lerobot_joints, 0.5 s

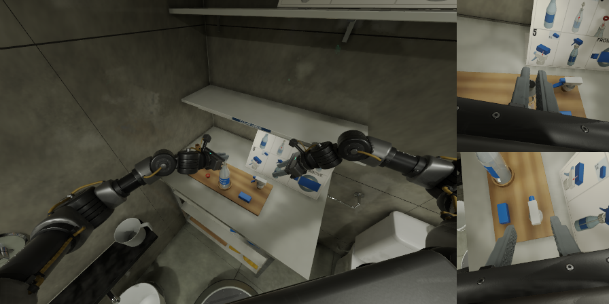R joints 54 68 -62 117 -52 -11 -99, 512 -317 1061, 43 44 -79, 72 -70 0, 50. L joints 58 15 -68 93 -33 -32 -109, 612 -94 1093, 50 -70 -50, -81 -58 0, 11. Torso joints 890. Base. Head -11 44. Camera 131 -16 1590, 71 -14 -69, -19 -98 0
{"right_j1.pos": 54.1, "right_j2.pos": 67.7, "right_j3.pos": -62.1, "right_j4.pos": 117.0, "right_j5.pos": -51.6, "right_j6.pos": -11.2, "right_j7.pos": -98.8, "right_grip.pos": 45, "left_j1.pos": 57.8, "left_j2.pos": 15.0, "left_j3.pos": -68.1, "left_j4.pos": 92.8, "left_j5.pos": -33.2, "left_j6.pos": -31.6, "left_j7.pos": -109.0, "left_grip.pos": 10, "t1.pos": 889.9, "forward.pos": 0.0, "left.pos": 0.0, "turn_left.pos": 0.0, "pan.pos": -11.2, "tilt.pos": 44.0}

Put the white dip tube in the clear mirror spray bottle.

{"right_j1.pos": 54.1, "right_j2.pos": 67.7, "right_j3.pos": -62.1, "right_j4.pos": 116.7, "right_j5.pos": -51.6, "right_j6.pos": -11.1, "right_j7.pos": -99.0, "right_grip.pos": 45, "left_j1.pos": 55.2, "left_j2.pos": 14.9, "left_j3.pos": -69.8, "left_j4.pos": 90.3, "left_j5.pos": -28.6, "left_j6.pos": -30.1, "left_j7.pos": -113.3, "left_grip.pos": 30, "t1.pos": 889.8, "forward.pos": 0.1, "left.pos": 0.0, "turn_left.pos": 0.0, "pan.pos": -11.1, "tilt.pos": 43.9}
